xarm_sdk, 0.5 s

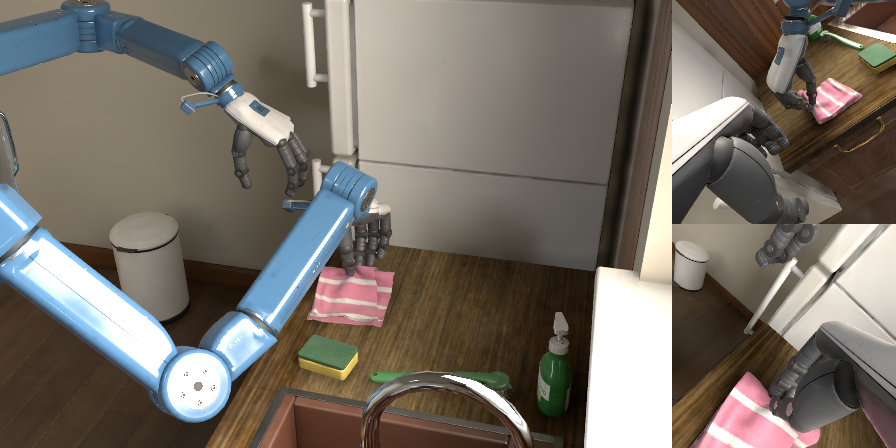R 759 -190 57, 1 1 -100, 59 80 2, 0, tips 21 51 176, 30 69 178, 6 69 177, -18 70 173, -39 73 155. L 676 14 171, -1 0 -100, -70 72 0, 80, tips 21 -16 176, 29 -117 178, 6 -117 178, -17 -118 173, -39 -120 155. Camera 105 -1440 1001, 38 77 -52, 88 -47 -4
right.set_servo_cartesian([759.5, -190.5, 56.7, 178.9, 0.0, 143.5])
right.set_gripper_position(0)
right.move_thumb(20.9, 50.7, 176.3)
right.move_index(30.4, 69.2, 177.7)
right.move_middle(5.8, 69.4, 176.9)
right.move_ring(-17.9, 70.2, 172.8)
right.move_little(-39.2, 73.0, 155.1)
left.set_servo_cartesian([676.1, 14.2, 171.0, 179.8, -0.2, -135.9])
left.set_gripper_position(499)
left.move_thumb(21.5, -15.8, 176.3)
left.move_index(29.4, -117.0, 177.8)
left.move_middle(5.8, -117.4, 177.9)
left.move_ring(-17.4, -118.1, 173.0)
left.move_little(-39.4, -120.4, 155.3)

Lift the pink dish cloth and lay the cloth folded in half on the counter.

right.set_servo_cartesian([760.1, -189.2, 67.9, 178.0, 0.0, 143.6])
right.move_thumb(22.5, 62.9, 172.6)
right.move_index(28.8, 62.9, 175.7)
right.move_middle(5.9, 69.1, 176.2)
right.move_little(-39.2, 72.9, 155.1)
left.set_servo_cartesian([675.9, 14.1, 170.8, 179.8, -0.2, -135.9])
left.set_gripper_position(502)
left.move_thumb(20.8, -15.4, 176.3)
left.move_index(29.4, -117.1, 177.8)
left.move_middle(5.3, -117.0, 177.9)
left.move_ring(-17.4, -117.6, 173.0)
